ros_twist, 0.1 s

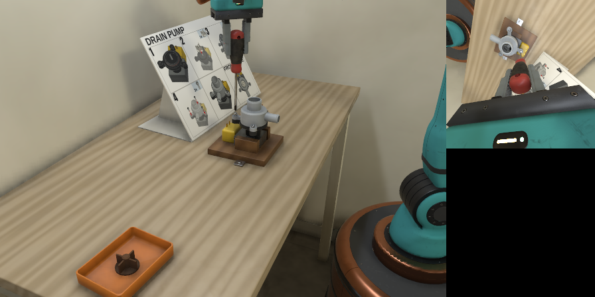R 611 57 261, 0 0 -100, 92 39 0, 32. Camera 508 1040 526, 12 -87 -48, -99 -13 0

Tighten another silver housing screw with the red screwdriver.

twist: {linear: {x: -0.004, y: -0.007, z: -0.002}, angular: {x: -0.02, y: -0.02, z: 2.03}}
gripper: {position: 0.022}
